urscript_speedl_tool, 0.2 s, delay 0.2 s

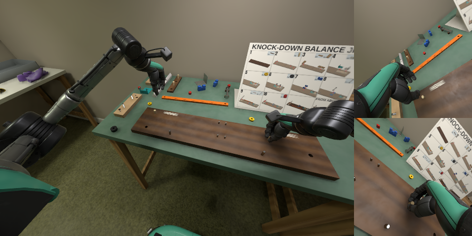R 327 389 289, 0 100 1, 23 -1 97, 5, tips 15 37 125, 21 56 126, 3 58 125, -12 51 122, -27 53 109. L -88 279 468, 0 100 -1, -30 0 -95, 29, tips 15 -25 124, 21 -69 125, 4 -69 125, -12 -69 121, -27 -71 109. Base. Head 18 36. Camera 432, -3 69 72, 100 4 0

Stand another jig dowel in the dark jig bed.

speedl(in_tool([0.000, 0.002, 0.011, 0.00, 0.00, 0.00]), a=5) # right
rq_move(248) # right
set_thumb([0.000, 0.000, 0.000]) # right
set_index([0.000, 0.000, 0.000]) # right
set_middle([0.000, 0.000, 0.000]) # right
set_ring([0.000, 0.000, 0.000]) # right
set_little([0.000, 0.000, 0.000]) # right
speedl(in_tool([0.000, 0.000, 0.000, 0.00, 0.00, 0.00]), a=5) # left
rq_move(179) # left
set_thumb([0.000, 0.000, 0.000]) # left
set_index([0.000, 0.000, 0.000]) # left
set_middle([0.000, 0.000, 0.000]) # left
set_ring([0.000, 0.000, 0.000]) # left
set_little([0.000, 0.000, 0.000]) # left
set_base([0.000, 0.000, 0.00])
set_head([0.00, 0.00])
